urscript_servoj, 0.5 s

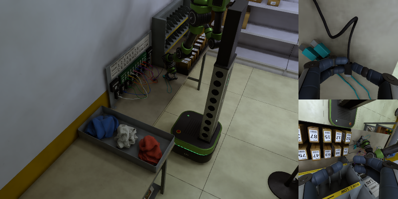R joints 39 -17 143 -1 -108 -138, 299 -323 367, 10 46 -88, -24 87 43, 22, tips 0 -20 130, 12 18 131, -12 19 130. L joints -37 16 43 17 -94 29, 348 -8 9, 4 6 -100, -100 8 -3, 9, tips 0 14 126, 12 -10 129, -12 -13 130. Torso joints 811. Base. Camera -399 1796 1490, 36 -65 -67, -87 -48 1
servoj([0.6791, -0.2928, 2.4923, -0.0130, -1.8793, -2.4029]) # right
rq_move(211) # right
set_thumb([0.000, -0.020, 0.130]) # right
set_index([0.012, 0.018, 0.131]) # right
set_middle([-0.012, 0.019, 0.130]) # right
servoj([-0.6422, 0.2737, 0.7558, 0.2940, -1.6360, 0.5091]) # left
rq_move(238) # left
set_thumb([0.000, 0.014, 0.126]) # left
set_index([0.012, -0.010, 0.129]) # left
set_middle([-0.012, -0.013, 0.130]) # left
set_torso([0.811])
set_base([0.000, 0.000, 0.0000])

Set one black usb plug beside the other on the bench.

set_index([0.012, 0.019, 0.131]) # right
set_middle([-0.012, 0.019, 0.131]) # right
servoj([-0.6410, 0.3038, 0.6773, 0.2927, -1.5895, 0.4940]) # left
rq_move(216) # left
set_thumb([0.000, 0.021, 0.129]) # left
set_index([0.012, -0.020, 0.130]) # left
set_middle([-0.012, -0.020, 0.130]) # left
set_base([0.000, 0.000, -0.0001])
